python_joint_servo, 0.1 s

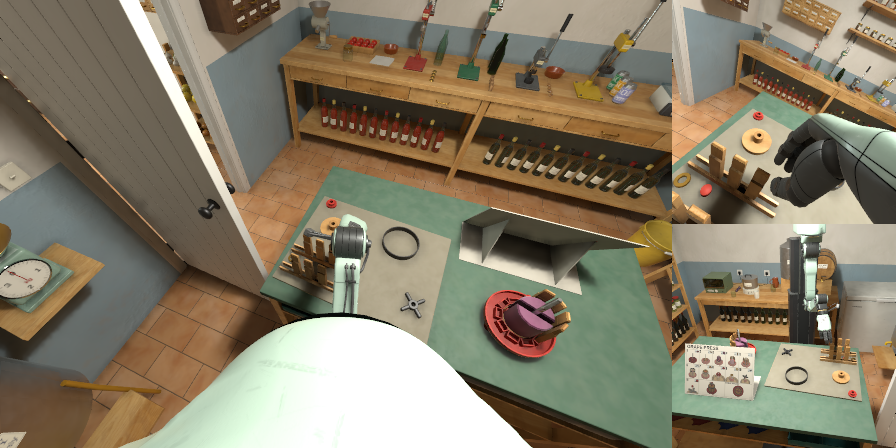R joints 3 0 127 -1 -88 22, 553 2 187, 8 20 -98, 93 -36 0, 18, tips 20 37 149, 31 75 150, 8 75 150, -13 48 80. Torso joints 794. Base. Camera 104 2 895, 59 2 -80, 3 -100 0
arm.servo_j([0.055, 0.004, 2.217, -0.020, -1.544, 0.379])
arm.gripper.move(0.018)
arm.move_thumb(0.020, 0.037, 0.149)
arm.move_index(0.031, 0.075, 0.150)
arm.move_middle(0.008, 0.075, 0.150)
arm.move_ring(-0.013, 0.048, 0.080)
torso.move(0.794)
base.move(0.000, 0.000, 0.000)

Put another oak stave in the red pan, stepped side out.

arm.servo_j([0.011, 0.002, 2.178, -0.036, -1.491, 0.459])
arm.move_index(0.030, 0.075, 0.150)
